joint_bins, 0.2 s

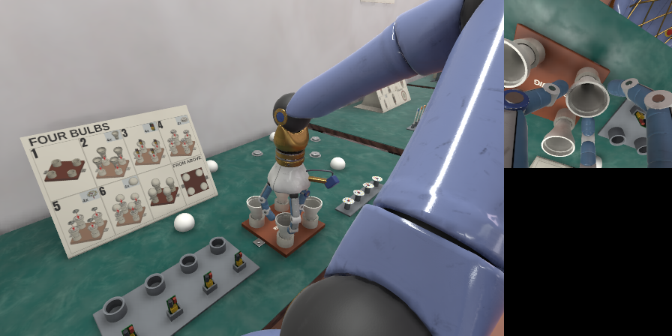R joints -87 -46 -112 118 -53 56 -86, 363 -261 86, 0 0 -100, 0 100 0, 53, tips 0 -35 146, 30 17 146, -30 17 146. Torso joints 497. Base. Camera 24 125 491, 68 -57 -47, -65 -76 -2

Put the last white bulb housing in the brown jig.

133 134 137 127 136 134 126 123 128 121 128 134 131 128 123 132 128 128 128 128 128
